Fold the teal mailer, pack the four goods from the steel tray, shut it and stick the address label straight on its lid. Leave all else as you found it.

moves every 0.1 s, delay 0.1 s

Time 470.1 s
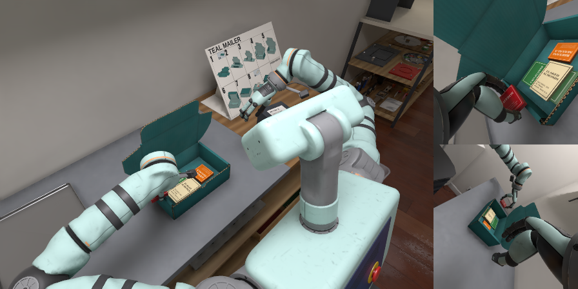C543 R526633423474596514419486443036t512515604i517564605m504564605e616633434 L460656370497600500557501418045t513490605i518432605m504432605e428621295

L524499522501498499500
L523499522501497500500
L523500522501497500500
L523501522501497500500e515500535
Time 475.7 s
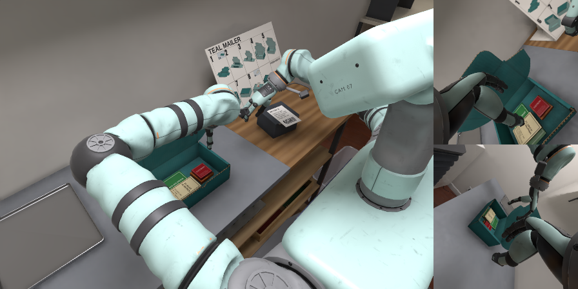C543 R526633423474596513419486443036t512515604i517564605m504564605e620624420 L488631397497600500563502422064t513499605i518423606m504423605e456577322

R500498499e500495494 L500486499e503487498
R500498499e499496495 L500488499e503489499
Re499496496 L500490499e502491499
R500497498 L500492499500500499500
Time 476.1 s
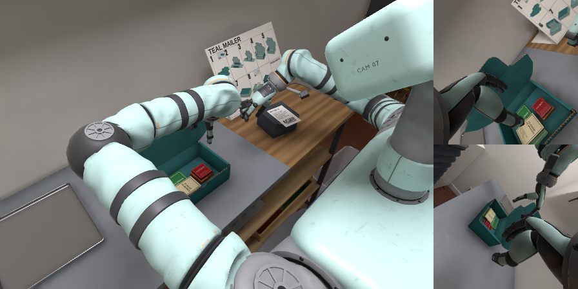C543 R526633424474596513419486443036t512515604i517564605m504564605e620622418 L489627397497600500562502422064t513499605i518423606m504423605e457571321

Re499498499 L499495498e501496499
L499497498500500500500
R500497499
hold
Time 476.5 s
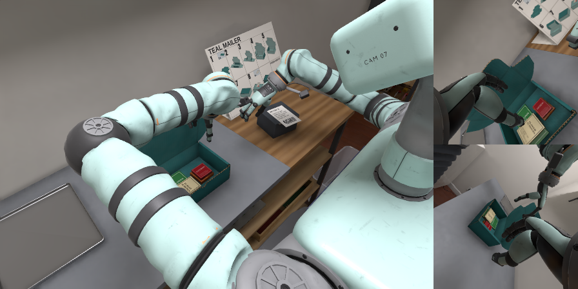C543 R526633423474596513419486443036t512515604i517564605m504564605e620621417 L488626397498600500562501422064t513499605i518423606m504423605e457570321

hold
R499496499500498500500t500496500i500504500m500504500 L498497494500504501500t500499500i500502500m500503500
R498495500501496500500t500491500i500509500m500510500 L495497490500508501500t500497500i500504500m500504500
R496495500501496500500t500491500i500509500 L494498488500510501500
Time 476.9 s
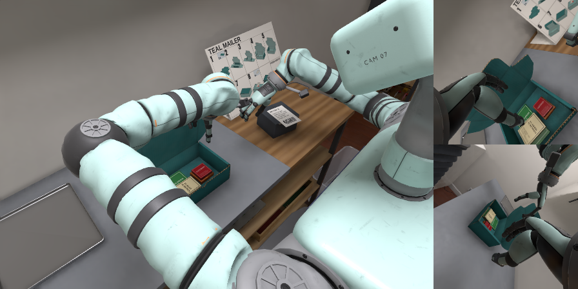C543 R526632424474596513421486441043t512512604i518568605m504567605e619621418 L487626395497600500558502418061t513498605i518424606m504425605e455570318

R496495500501496500500 L493497488500510501500t500497500
R496495500501495500500 L493497488499510501500t500499500m500501500
R496495501501495500500 L494498488499511501500t500494500i500504500m500503500
R496495501501495500500 L493498488499511501500t500501500i500499500m500501500
